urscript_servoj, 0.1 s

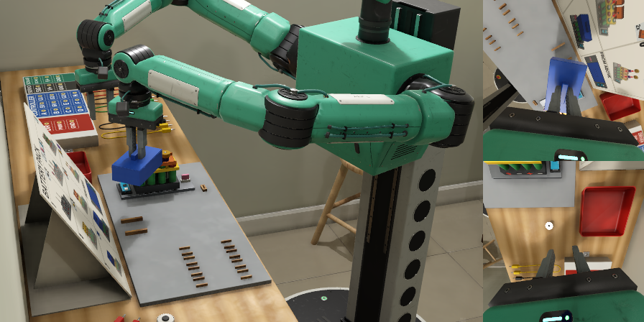R joints -45 115 42 101 107 -81 -55, 547 -455 992, -1 1 -100, 99 -14 -1, 36. L joints 99 -6 -89 64 -82 94 -75, 606 -159 1022, 0 0 -100, 57 -82 0, 11. Torso joints 577. Camera 1294 1138 1767, -53 -71 -46, -81 59 3
servoj([-0.7909, 2.0097, 0.7385, 1.7633, 1.8631, -1.4170, -0.9550]) # right
rq_move(171) # right
servoj([1.7339, -0.1117, -1.5454, 1.1161, -1.4353, 1.6420, -1.3045]) # left
rq_move(229) # left
set_torso([0.577])

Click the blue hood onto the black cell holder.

servoj([1.7368, -0.1354, -1.5350, 1.1255, -1.4339, 1.6478, -1.4185]) # left
rq_move(239) # left
